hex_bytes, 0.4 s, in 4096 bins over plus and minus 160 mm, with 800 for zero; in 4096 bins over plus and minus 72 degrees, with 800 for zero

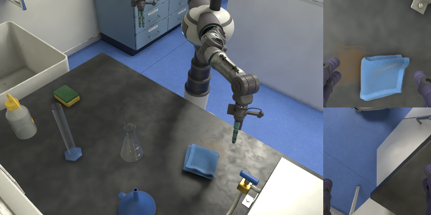R -78 628 1163, 0 100 0, 10 0 -99, 83, tips 0 -50 96, 8 49 97, -8 49 97. L 260 682 544, 1 96 -28, -37 -26 -89, 69, tips 0 41 96, 8 -40 97, -8 -40 97. Camera 826, 2 72 69, 100 -3 0

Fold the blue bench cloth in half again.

done
